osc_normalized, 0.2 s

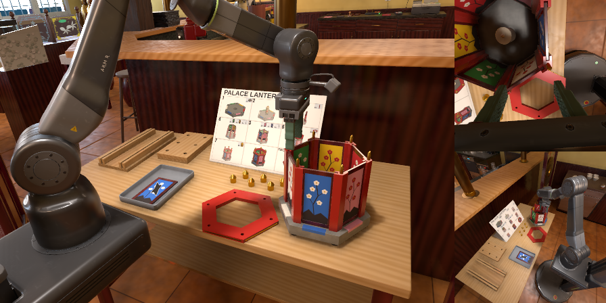R 487 -353 270, 0 0 -100, -99 -12 0, 66. Base. Camera -223 -630 610, 74 51 -44, 54 -84 -7

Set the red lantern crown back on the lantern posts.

[0.085, 0.262, -0.051, 0.000, 0.000, 0.000, -0.20, 0.000, 0.000, 0.000]
